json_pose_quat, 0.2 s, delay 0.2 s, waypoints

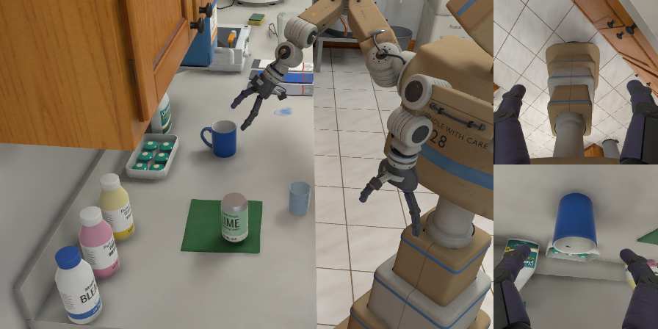R 272 -605 1044, 58 -27 -77, 42 91 0, 116, tips 0 -67 146, 0 66 146. L 281 -36 1044, 0 0 -100, 0 -100 0, 126, tips 0 75 146, 0 -74 147. Camera 1045 391 1777, -51 -63 -59, -78 63 0
{"right": {"position": [0.272, -0.605, 1.044], "rotation": [0.334, 0.204, 0.917, -0.073], "gripper": 0.116, "thumb": [0.000, -0.067, 0.146], "index": [0.000, 0.066, 0.146]}, "left": {"position": [0.281, -0.036, 1.044], "rotation": [0.001, -1.000, 0.000, 0.001], "gripper": 0.126, "thumb": [0.000, 0.075, 0.146], "index": [0.000, -0.074, 0.147]}}

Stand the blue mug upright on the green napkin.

{"right": {"position": [0.291, -0.613, 1.019], "gripper": 0.102, "thumb": [0.000, -0.062, 0.146], "index": [0.000, 0.058, 0.146]}, "left": {"position": [0.282, -0.036, 1.044], "rotation": [0.000, -1.000, 0.000, 0.000]}}
